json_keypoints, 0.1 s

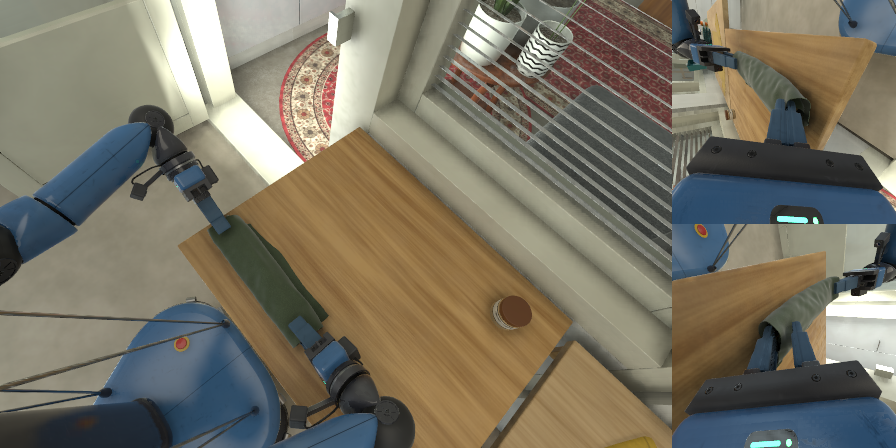R 352 -127 31, 0 84 -54, 1 54 84, 24. L 354 137 38, 0 -84 -54, 0 54 -84, 2. Base. Camera 293 -200 679, 35 27 -90, 76 -65 9
{"right": {"points": [352.4, -227.8, 95.7, 352.1, -138.9, 12.0, 352.3, -114.9, 49.5]}, "left": {"points": [353.4, 238.1, 103.2, 353.6, 143.1, 29.2, 353.6, 131.1, 47.8]}, "base": [0.0, 0.0, 0.000]}

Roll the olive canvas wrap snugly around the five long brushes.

{"right": {"points": [351.9, -227.1, 95.3, 351.5, -138.2, 11.6, 351.8, -114.1, 49.0]}, "left": {"points": [353.2, 237.9, 103.4, 353.4, 142.3, 30.2, 353.4, 131.4, 47.3]}}
